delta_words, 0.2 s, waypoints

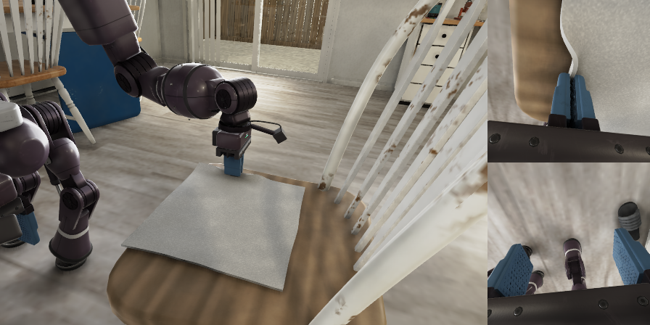R -306 302 283, 0 100 0, -35 0 -94, 94. L -6 353 632, 1 100 0, -29 0 -96, 3. Camera 836, 2 47 88, 100 -5 0

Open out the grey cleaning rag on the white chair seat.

R right 1 down 1 tipaway 0 L left 2 down 12 away 1 tipaway 0 open 11
